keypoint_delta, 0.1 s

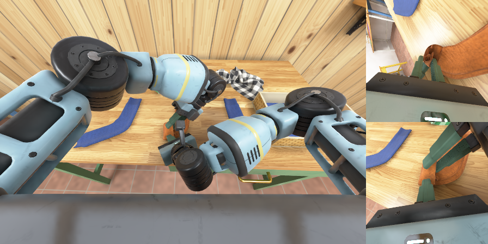R -50 418 217, -36 62 70, 89 0 46, 0. L -44 394 259, -66 67 -33, 60 74 31, 21. Base. Head 0 55. Camera 1244, 0 82 57, 100 0 0

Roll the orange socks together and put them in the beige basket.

R500499500500500500500500500 L486481494531525515514524506 B500500500
